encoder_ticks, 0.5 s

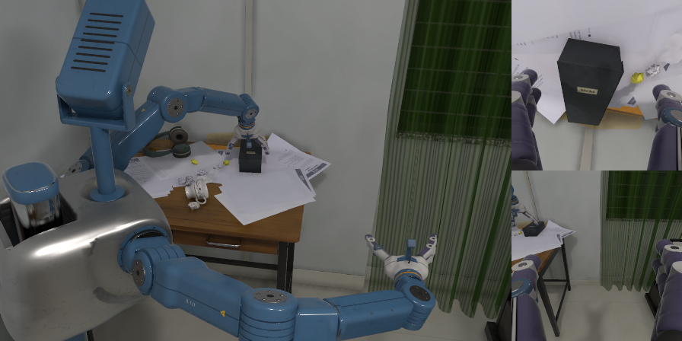R joints 164 74 80 24 -55 -19, 611 -453 240, 71 70 -6, 70 -71 7, 126, tips 0 -75 146, 12 74 147, -12 74 147. L joints 125 7 55 -25 -54 -26, 736 361 99, 25 31 -92, -84 54 -5, 126, tips 0 75 145, 12 -74 147, -12 -74 147. Torso joints 537. Camera -249 -1022 978, 52 70 -49, 81 -59 2
3913,2890,2957,2325,1424,1831,126,0,-75,146,12,74,147,-12,74,147,3472,2127,2678,1761,1437,1754,126,0,75,145,12,-74,147,-12,-74,147,537

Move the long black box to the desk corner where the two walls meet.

3909,2888,2955,2328,1422,1830,126,0,-75,146,12,74,147,-12,74,147,3458,2092,2666,1694,1458,1754,126,0,75,145,12,-74,147,-12,-74,147,537
